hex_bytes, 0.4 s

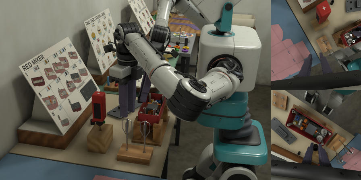R 35 555 1159, -21 98 -3, 16 1 -99, 20. L -19 501 945, 0 100 0, 55 0 83, 30. Base. Camera 1549, 1 41 91, 100 -1 0

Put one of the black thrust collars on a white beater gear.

8D889C88680A80C87AFF5800800800800800800C42800800800
